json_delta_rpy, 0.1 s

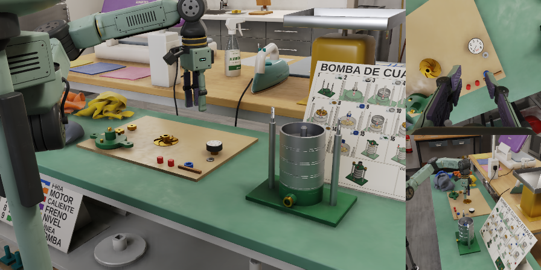R 677 -56 167, 0 -1 -100, -46 -89 0, 42. Base. Camera -210 -719 495, 75 55 -36, 58 -81 -4

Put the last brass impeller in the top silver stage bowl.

{"arm": {"position": {"x": 5.0, "y": 22.0, "z": -9.7}, "rotation": {"roll": -0.1, "pitch": 0.0, "yaw": 1.7}}}
